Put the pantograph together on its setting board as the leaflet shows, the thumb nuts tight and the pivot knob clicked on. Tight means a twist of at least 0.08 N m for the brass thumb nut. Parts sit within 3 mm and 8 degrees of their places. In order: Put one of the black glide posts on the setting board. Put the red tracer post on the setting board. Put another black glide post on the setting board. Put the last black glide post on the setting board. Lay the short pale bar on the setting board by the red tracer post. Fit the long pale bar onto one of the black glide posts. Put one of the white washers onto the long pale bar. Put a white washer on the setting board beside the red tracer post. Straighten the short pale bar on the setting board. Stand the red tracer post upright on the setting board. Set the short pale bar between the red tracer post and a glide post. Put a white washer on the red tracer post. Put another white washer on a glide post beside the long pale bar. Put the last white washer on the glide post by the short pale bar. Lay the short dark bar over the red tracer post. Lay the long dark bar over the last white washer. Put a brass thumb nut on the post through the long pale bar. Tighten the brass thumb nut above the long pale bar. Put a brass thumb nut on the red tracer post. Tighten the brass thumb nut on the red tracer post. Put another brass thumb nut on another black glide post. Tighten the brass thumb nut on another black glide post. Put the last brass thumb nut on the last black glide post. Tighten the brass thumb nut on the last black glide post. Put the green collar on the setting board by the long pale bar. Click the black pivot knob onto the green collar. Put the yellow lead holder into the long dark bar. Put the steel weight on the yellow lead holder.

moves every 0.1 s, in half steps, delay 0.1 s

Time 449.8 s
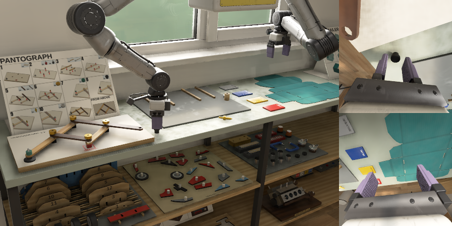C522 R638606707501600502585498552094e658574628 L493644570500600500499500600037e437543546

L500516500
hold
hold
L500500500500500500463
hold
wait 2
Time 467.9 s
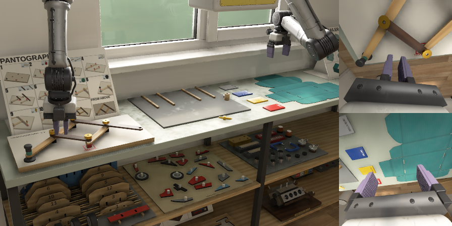C522 R638606706501600502585498552094e658574628 L422626522489598514594506533017e425504545

L582498555517422506500
L581496556515422508500
L582498555513424509500
L586498553511424511500
L588498553507422513500
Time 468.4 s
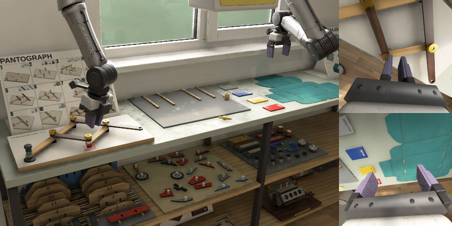C522 R638606707501600502585498552094e658574628 L444626537472595513550503586017e426508544

L588500551502422516500
L586502551498424516500
L586502549496424517500
L584502547496424517500e525594511
L584502547496422517500
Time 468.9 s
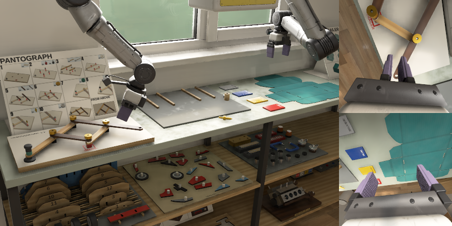C522 R638606707501600502585498552094e658574628 L467626550457589487482505598017e431528545

L584500549496422517500
L588496549494424517500
L590494551492424515500
L594494548489424511500
L595496544487422507500
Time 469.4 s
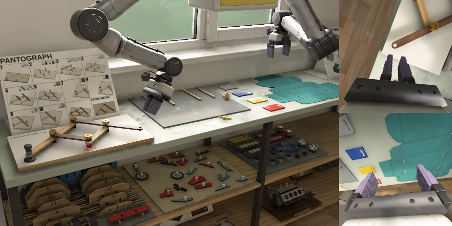C522 R638606706501600502585498552094e658573628 L490625564466582454422502563017e443552549

L597496542484422504500
L596496546484424502500
L594500550484424500500e558556512
L592504554482422498500
L593502556482422498500
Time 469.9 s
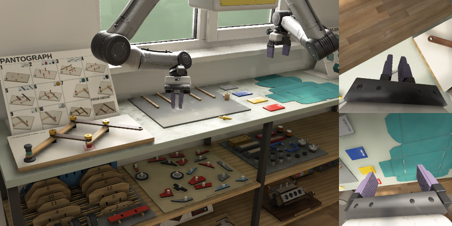C522 R638606707501600502585498552094e658574628 L514624576505573432400504497017e459568552

L595498556484422498500
L597504556484424498500
L597516556485424496500
L595532560487424493500
L591544562489424491500
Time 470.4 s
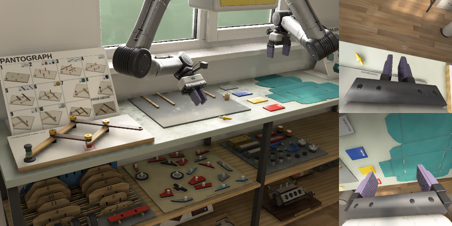C522 R638606707501600502585498552094e658574628 L540626591554561442426501433017e478576549

L583550559491430491500
L570550551493440491500
L550542537497458492500
L533528525500474496500
L515514512502486500500
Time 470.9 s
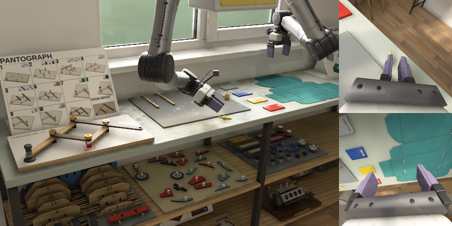C522 R638606706501600502585498552094e658574628 L558638604581552473469499405017e494579547

L506506503
hold
L500500500500500500500
L498500500500500500497
L500500500500500500507
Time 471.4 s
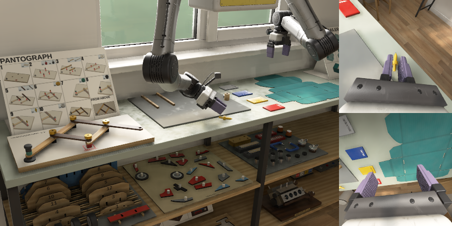C522 R638606707501600502585498552094e658574628 L559639605582552477473499404017e495579546

L500502498
L500504498
L500506498
L500508498500502500500
L500512498
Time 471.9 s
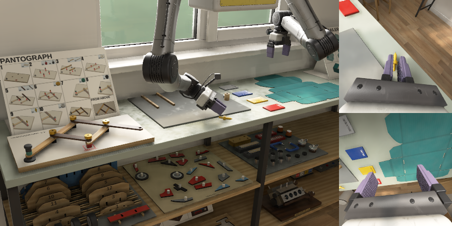C522 R638606706501600502585498552094e658574628 L559640604582552476473499404014e495579547

L500518498
L502522498
L502520500
L500514500
L500508500
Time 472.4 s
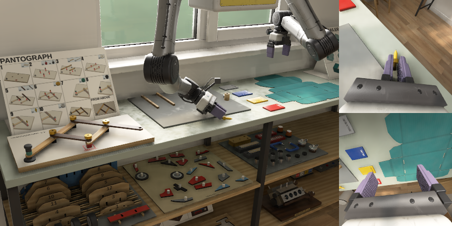C522 R638606707501600502585498552094e658574628 L559645604582552476472499404014e496580548

hold
hold
L500500500500500502486
hold
L500500500500500500500
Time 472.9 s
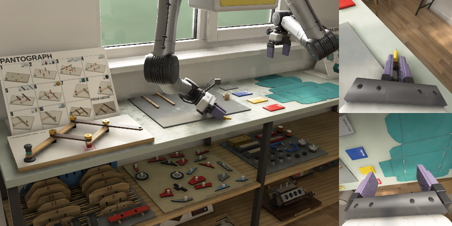C522 R638606707501600502585498552094e658574628 L559645604581553476472499404014e496580548

hold
hold
hold
hold
hold
L500492500
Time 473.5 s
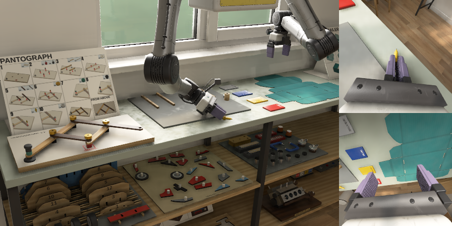C522 R638606707501600502585498552094e658574628 L559645604582553476472499404007e496580549

L500482500
L500468498
L500454496500502502500
L491442491503506506500
L476436483505510511500
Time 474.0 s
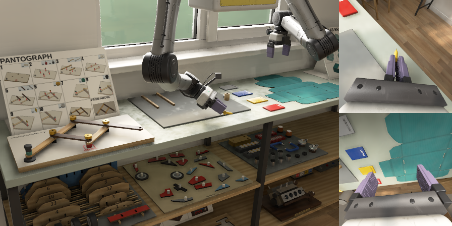C522 R638606707501600502585498552094e658574628 L559636603580555475471499404007e494578545

L454434467510518519500
L436438453515526527500
L419452440524532532500
L408470434532536535500
L398486431540538536500
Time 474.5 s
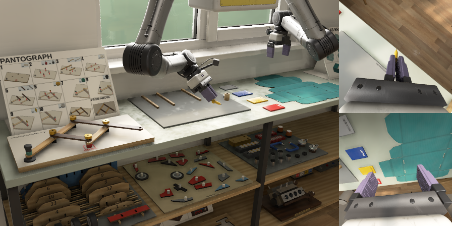C522 R638606707501600502585498552094e658574628 L541622591557577471449506414007e476566535

L394496435544538533500
L394500433548538533500
L396500433550540533500
L396496435550540533500
L397494443550540531500e412380508
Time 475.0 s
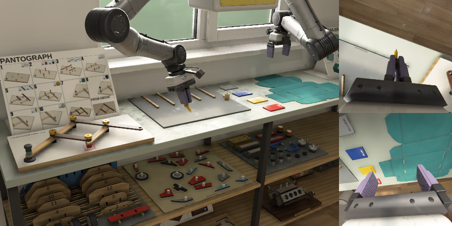C522 R638606706501600502585498552094e658574628 L511621573521598499417517447006e452536526

L404498448547538529500e424396518
L410502451543534527500e450418518
L420504448539532526500e462438518
L426506448539530524500e466456522
L428506451539530524500e472474523
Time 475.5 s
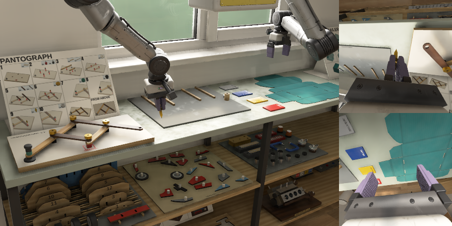C522 R638606706501600502585498552094e658574628 L491621561504596529403511478006e437515531

L433504457536528520500e480486520
L438506465534526516500e486496516
L453508475525520511500e493502509
L470508483517512506500e500506502
L487506491508506503500e502506500
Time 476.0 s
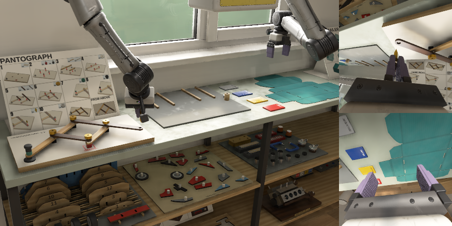C522 R638606707501600502585498552094e658574628 L477622552501586552400501499006e434514535

hold
hold
hold
L500502500
L502504496
L503504494
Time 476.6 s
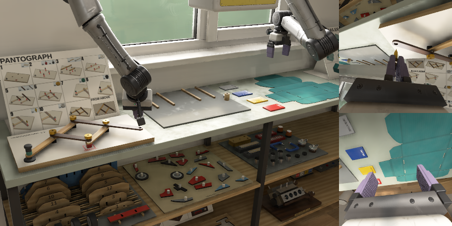C522 R638606707501600502585498552094e658574628 L477623551501585553400501500006e434515534

L505504491498500498500
L503506494
L502510500
L500512504e502512502
L498512504
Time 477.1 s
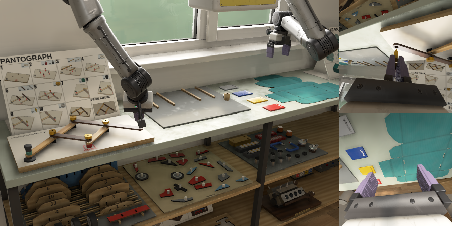C522 R638606707501600502585498552094e658574628 L477625550501585552400501500006e435516534

L496510504
L500508500
L500508498
L500510500
L500510500
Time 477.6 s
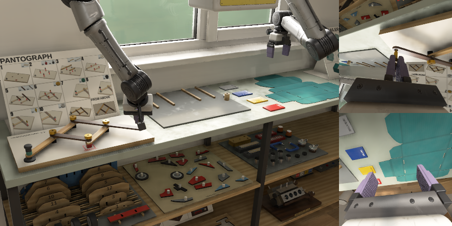C522 R638606707501600502585498552094e658573628 L477627551501585552400501500006e436518533

L500510500
L500510500
L500512502
L502512500
L502510500
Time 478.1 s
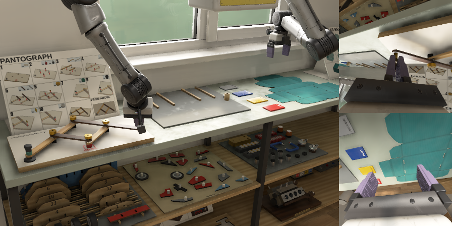C522 R638606707501600502585498552094e658573628 L477630551501585552400501500006e437520532

L500510500
L500510500
L500510500
L502510500
L500510500
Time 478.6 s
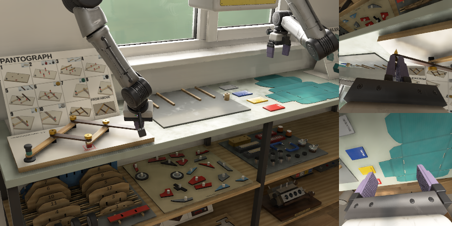C522 R638606707501600502585498552094e658573628 L477633551501585552400501500006e439522532

hold
L500500500
hold
hold
hold
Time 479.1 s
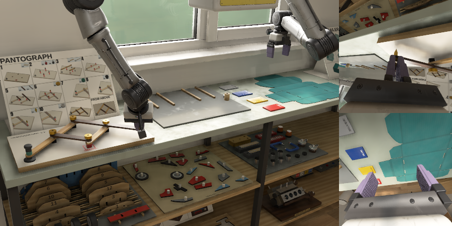C522 R638606707501600502585498552094e658573628 L477634551501585552400501500006e439522532

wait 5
L500500500500500500514
L500500500500500500511
hold
hold
hold
hold
L500494500
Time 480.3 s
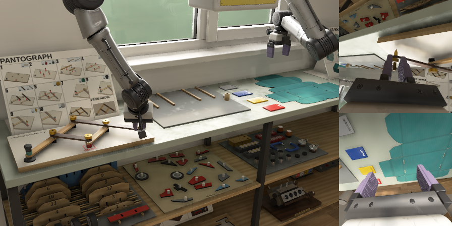C522 R638606707501600502585498552094e658573628 L477634551501585552400501500017e439522532

L500482498
L500470498
L498460500
L498460504
L501472508498500500500
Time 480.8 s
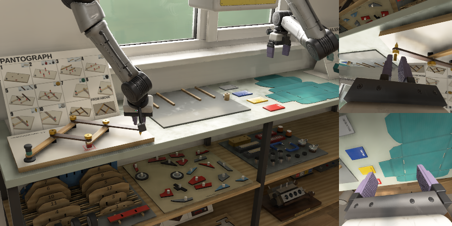C522 R638606707501600502585498552094e658573628 L477626551501585552400501500017e435517534

L504482522496500500521
L509486545492500501500
L512488571486500502500
L520490592480500500500
L526494606476500501500
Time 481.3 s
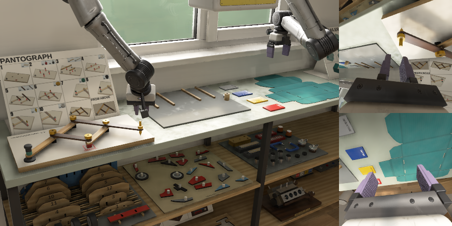C522 R638606707501600502585498552094e658573628 L480622565500590543400500500034e432515537

L524498610474500501500
L522502610474500499500
L524500612474500499500
L528496614472500499500
L530500613472500499500
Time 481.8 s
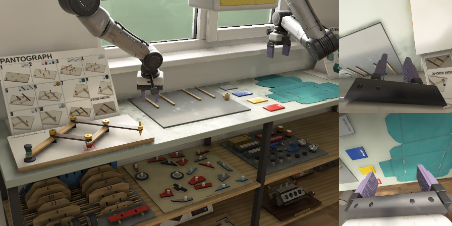C522 R638606706501600502585498552094e658573628 L486622594500598520400500499038e435530540

L528508610474502499500
L523518598476502499500e535616563
L515522581480500500500e529594565
L508522553486500502500
L507516529492500501500
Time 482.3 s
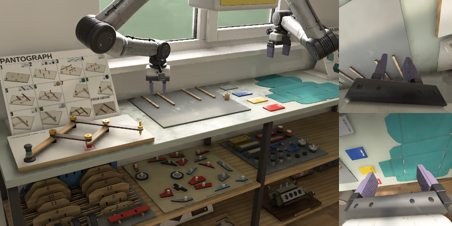C522 R638606707501600502585498552094e658573628 L491626617500600501400500500038e444556553

L503510512
hold
hold
hold
hold
Le484494516
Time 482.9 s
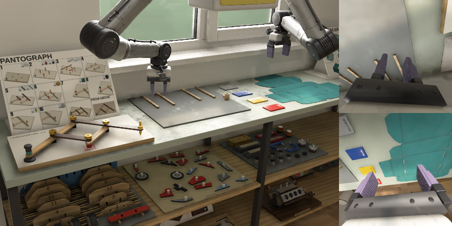C522 R638606707501600502585498552094e658573628 L492627619500600500400500500038e445559555

Le467486532
Le462482540
Le464482540
L502500500e466482540
Le470482539
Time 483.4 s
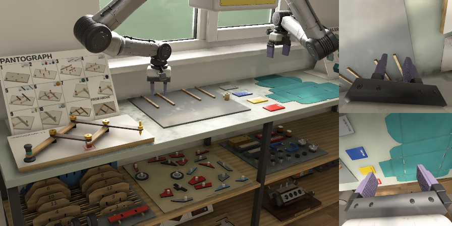C522 R638606706501600502585498552094e658573628 L492627619500600500400500500038e436555564

Le472482541
Le472484541
Le474484541
Le477484543
Le477482545
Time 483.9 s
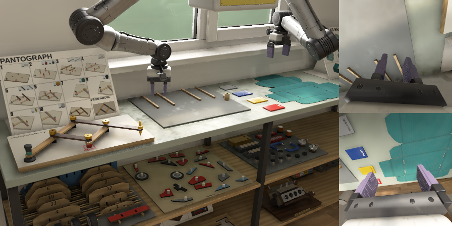C522 R638606706501600502585498552094e658573628 L492627619500600500400500500038e429550575

Le479482547
Le481482546
hold
Le494494515
L500500498
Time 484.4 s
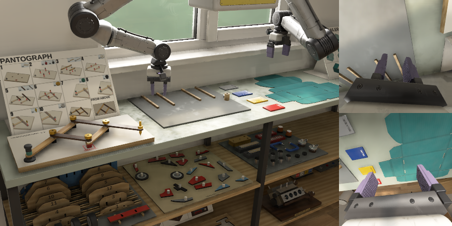C522 R638606707501600502585498552094e658573628 L492627619500600500400500500038e426547584

hold
hold
L509498505
L519494512
L541490524
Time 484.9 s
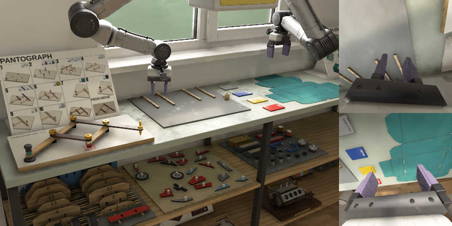C522 R638606706501600502585498552094e658573628 L493627620500600500400500500038e426548586

L558490534
L580492548e542560572
L593494558e558568586
L600498568e572572593
L604502567e582566590
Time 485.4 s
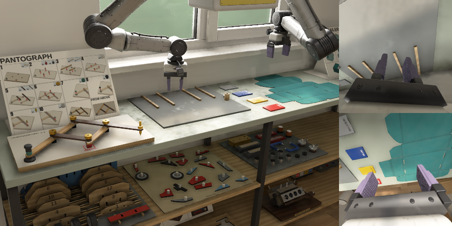C522 R638606707501600502585498552094e658573628 L514625633500600500400500500038e439563604

L604504565e588558585
L602504565e591550579
L601504563500498500500e592542572
L601500559e596534568
L601500561e597526564
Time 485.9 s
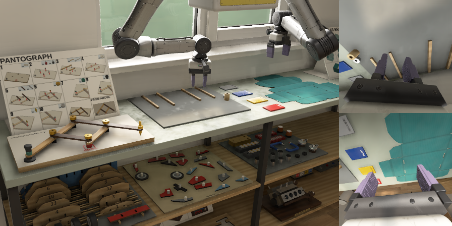C522 R638606707501600502585498552094e658573628 L541626650500600500400500499038e463576625

L599504564e597518560
L595516560e596514552
L590530555e593510540
L575542544e581508527
L560544534e566504517
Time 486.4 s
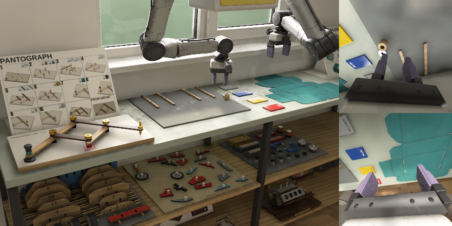C522 R638606707501600502585498552094e658573628 L565631664500600499400500499038e488580637

L539534522
L523520512
L511510505
hold
hold
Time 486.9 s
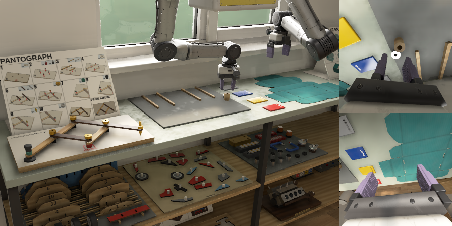C522 R638606707501600502585498552094e658573628 L571637668500600500400500499038e496580638

hold
L498506500
L496514500500500498500
L496526500
L496534500
L500534500
